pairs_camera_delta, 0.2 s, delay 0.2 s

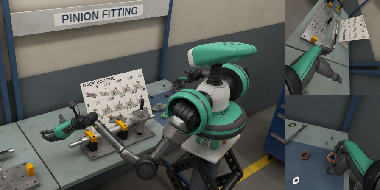R 239 -31 2297, -46 86 21, -51 -45 73, 23, tips 17 20 107, 17 72 108, 6 45 65, -10 41 58, -21 40 53. L -428 141 1510, -66 -13 74, 60 -68 41, 96, tips 15 12 123, 21 -106 124, 4 -106 125, -13 -107 122, -28 -104 102. Base. Camera 1091, 8 -87 -49

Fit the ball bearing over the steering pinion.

R: position x=-16 y=-26 z=-40 rotation rx=+0.2 ry=-2.1 rz=-1.2 grip=-15 thumb thumb_x=+0 thumb_y=+6 thumb_z=-2 index index_x=+0 index_y=-6 index_z=-2 middle middle_x=+0 middle_y=+0 middle_z=+0 ring ring_x=-1 ring_y=+2 ring_z=-1 little little_x=+0 little_y=+1 little_z=+0 | L: position x=+0 y=+0 z=+0 middle middle_x=+0 middle_y=+0 middle_z=+0 | base forward=+0 left=+0 turn_left=+0.0
